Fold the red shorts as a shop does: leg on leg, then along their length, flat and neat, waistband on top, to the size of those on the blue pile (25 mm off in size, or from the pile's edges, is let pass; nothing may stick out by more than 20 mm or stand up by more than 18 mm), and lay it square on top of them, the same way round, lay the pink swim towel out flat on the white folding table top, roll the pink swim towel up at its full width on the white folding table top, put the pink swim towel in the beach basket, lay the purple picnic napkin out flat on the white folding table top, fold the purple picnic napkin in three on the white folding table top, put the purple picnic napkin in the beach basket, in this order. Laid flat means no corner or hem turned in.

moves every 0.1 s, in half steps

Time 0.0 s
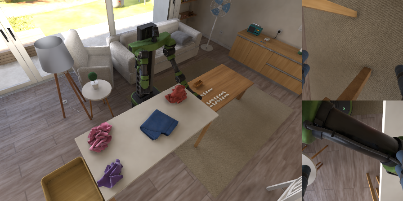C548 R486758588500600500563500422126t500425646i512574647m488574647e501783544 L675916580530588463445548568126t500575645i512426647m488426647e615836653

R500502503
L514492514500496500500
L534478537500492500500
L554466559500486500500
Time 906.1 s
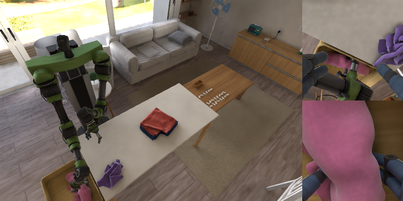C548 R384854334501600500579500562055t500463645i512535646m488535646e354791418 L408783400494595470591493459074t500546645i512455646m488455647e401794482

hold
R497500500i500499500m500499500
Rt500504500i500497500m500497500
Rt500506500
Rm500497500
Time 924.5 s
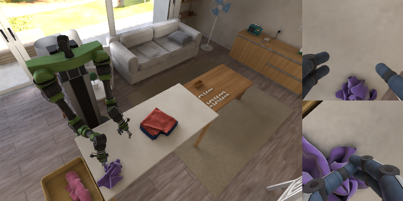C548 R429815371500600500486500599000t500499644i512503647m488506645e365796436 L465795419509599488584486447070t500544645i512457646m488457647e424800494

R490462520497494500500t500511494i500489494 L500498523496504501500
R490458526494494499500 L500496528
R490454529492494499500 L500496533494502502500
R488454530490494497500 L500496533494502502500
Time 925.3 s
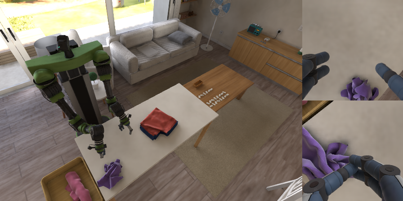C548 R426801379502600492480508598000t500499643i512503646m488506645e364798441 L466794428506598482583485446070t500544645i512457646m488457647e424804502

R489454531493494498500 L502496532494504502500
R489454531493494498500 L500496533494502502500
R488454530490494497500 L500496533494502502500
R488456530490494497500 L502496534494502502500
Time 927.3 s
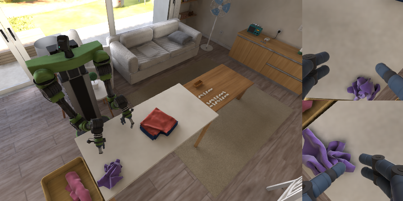C548 R425795384503599487484513598026t500478645i512521647m488522647e365799443 L468792442502596473581483444070t500544645i512457646m488457647e424809513

R516586446513524500500
R516586446513524500500
R515586445513526500500
R515584448511524501500
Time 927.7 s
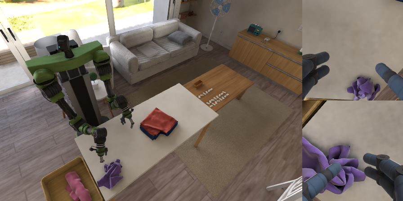C548 R428809375501600495498505600034t500474646i512524647m488525647e366797439 L468792442502596473581483444070t500544645i512457646m488457647e424809513

R512576457510520500500
R508568471507514499500
R505562483507512499500
R503556488506510498500
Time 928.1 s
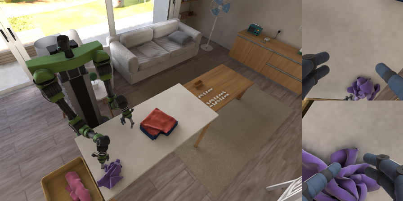C548 R430821369500600500508500600034t500474646i512525647m488525647e367795436 L468792442502596473581483444070t500544645i512457646m488457647e424809513

R501540492
hold
R499508498
R499502498500500500500
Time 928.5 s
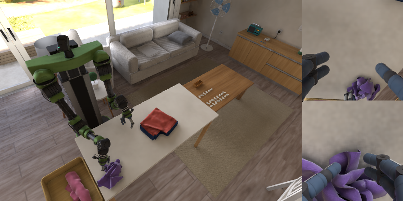C548 R430826368501600502511498599034t500474646i512525647m488525647e366795436 L468792442502596473581483444070t500544645i512457646m488457647e424809513

hold
hold
hold
R498508501
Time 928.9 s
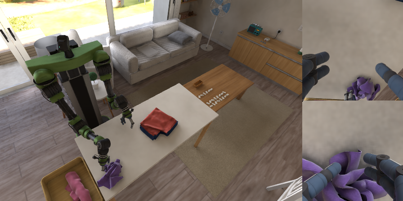C548 R430826368501600502511498599034t500474646i512525647m488525647e367795436 L468792442502596473581483444070t500544645i512457646m488457647e424809513

R500518500
R501526502
R502528499
R502528499
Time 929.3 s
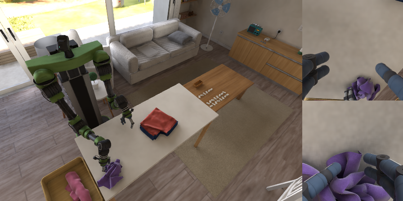C548 R431830368501600502511498599034t500474646i512525647m488525647e366795436 L468792442502596473581483444070t500544645i512457646m488457647e424809513

R500526500
hold
hold
R499504498
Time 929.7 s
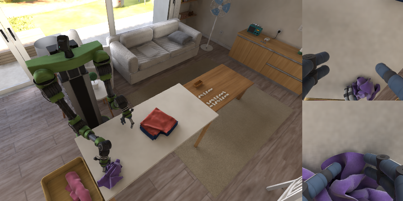C548 R431832368501600502511498599034t500474646i512525647m488525647e366796436 L468792442502596473581483444070t500544645i512457646m488457647e424809513

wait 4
Rt500505500i500494500m500494500
hold
Ri500494500
Rt500505500i500494500m500494500
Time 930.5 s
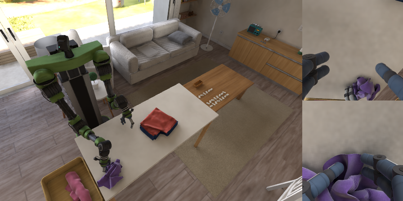C548 R431833368501600502511498599024t500478645i512519647m488520647e366796436 L468792442502596473581483444070t500544645i512457646m488457647e424809513

Rt500505500i500494500m500494500
Ri500494499
Rt500505500i500494499m500494499
Ri500494500m500494500
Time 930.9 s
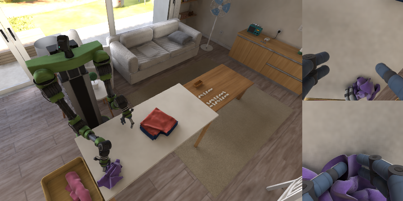C548 R431833368501600502511498599013t500483645i512513647m488514647e366796436 L468792442502596473581483444070t500544645i512457646m488457647e424809513

Rt500504500m500494500
Rt500504500i500495500m500495500
Rt500504501i500494500m500494500
Rt500504501i500494500m500494500
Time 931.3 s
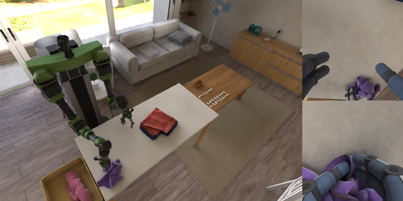C548 R431833368501600502511498599003t500488645i512508647m488508647e366796436 L468792442502596473581483444070t500544645i512457646m488457647e424809513

Rt500505500i500494500m500494500
Rt500506500i500494500m500494500
Rt500507499i500495499
Rt500506498i500495498m500495498
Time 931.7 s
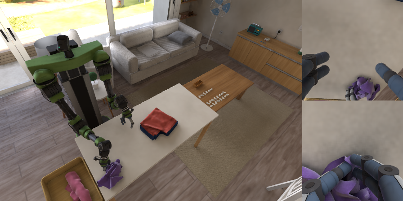C548 R431832368501600501511498599000t500491647i512504648m488504648e366796436 L468792442502596473581483444070t500544645i512457646m488457647e424808513

Rt500513494i500489495m500489495
Rt500518491i500485493m500485493
Rt500518491i500485493m500485493
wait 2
R497502500
hold
R497496500
R497492500
R500488500m500485493
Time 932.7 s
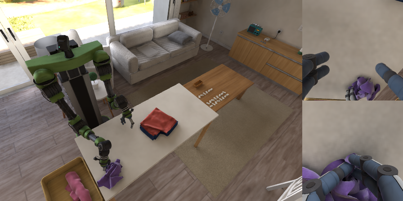C548 R431832368501600502511498599000t500492646i512502647m488503648e366796436 L468792442502596473581483444070t500544645i512457646m488457647e424809513

R500484500
R500484500
R497482500
R496476501500498500500
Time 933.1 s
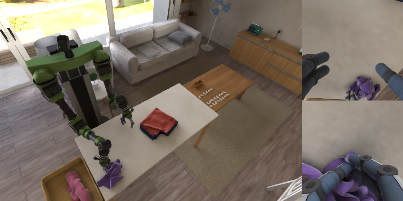C548 R431830368501600502511498599000t500492646i512502647m488503648e366795436 L468792442502596473581483444070t500544645i512457646m488457647e424809513

R495470504500496500500
R494466505500494500500
R493464508498492501500
R492464506498492501500
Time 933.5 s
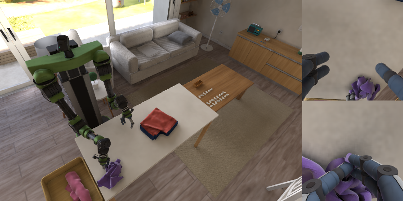C548 R431825369501600501508498600000t500492646i512502647m488503648e367795436 L468792442502596473581483444070t500544645i512457646m488457647e424809513

R492464506498492501500
R494464505500492500500
R495464507499494498500
R495464507500494500500
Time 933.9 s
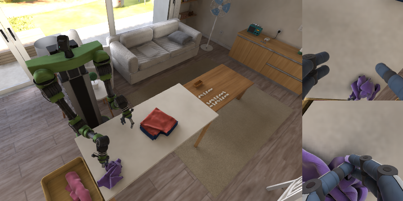C548 R430819370500600501504499600000t500492646i512502647m488503648e367795436 L468792442502596473581483444070t500544645i512457646m488457647e424809513

R492464506500494500500
R492464506500492500500
R492466506
R495476504500494500500
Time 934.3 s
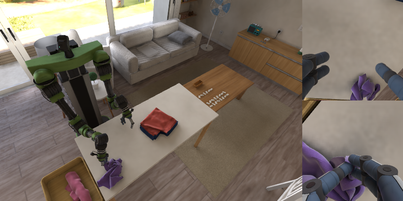C548 R429813371500600500500500600000t500492646i512502647m488503648e367795436 L468792442502596473581483444070t500544645i512457646m488457647e424809513

hold
R497496500500498500500
hold
hold
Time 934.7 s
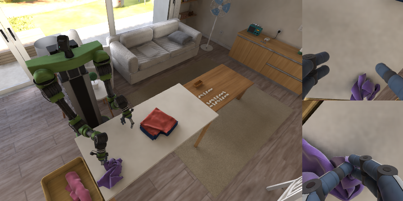C548 R429812371500600500498500600000t500492646i512502647m488503648e367795436 L468792442502596473581483444070t500544645i512457646m488457647e424809513

hold
hold
hold
hold
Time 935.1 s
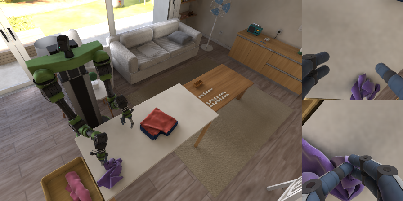C548 R429812371500600500498500600000t500492646i512502647m488503648e367795436 L468792442502596473581483444070t500544645i512457646m488457647e424809513

hold
hold
hold
hold
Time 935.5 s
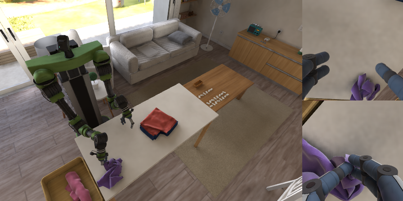C548 R429812371500600500498500600000t500492646i512502647m488503648e367795436 L468792442502596473581483444070t500544645i512457646m488457647e424809513

hold
hold
hold
hold
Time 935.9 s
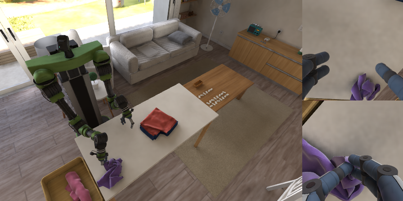C548 R429812371500600500498500600000t500492646i512502647m488503648e367795436 L468792442502596473581483444070t500544645i512457646m488457647e424809513

hold
hold
hold
hold
